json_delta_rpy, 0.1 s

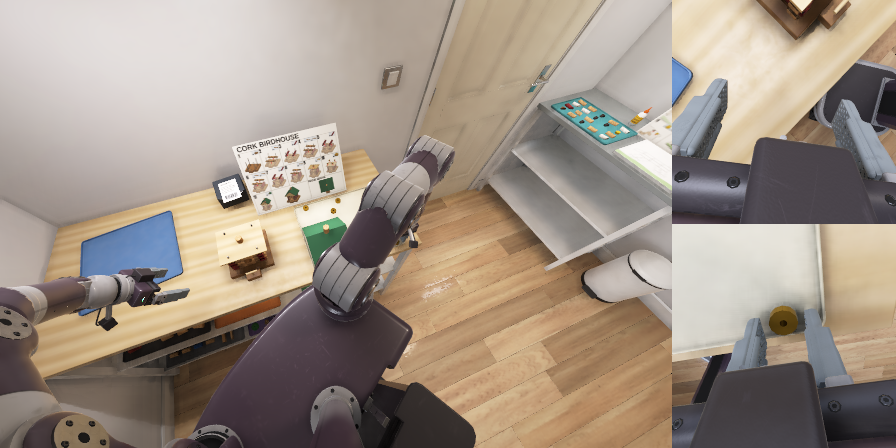R 61 -564 32, 0 0 -100, -54 -84 0, 36. L 491 61 209, 2 -48 -88, -100 -4 0, 94. Base. Head -52 59. Camera -17 -57 892, 32 -41 -85, -79 -61 0

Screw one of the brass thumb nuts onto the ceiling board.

{"right": {"position": {"x": 0.0, "y": 0.3, "z": -3.0}}}
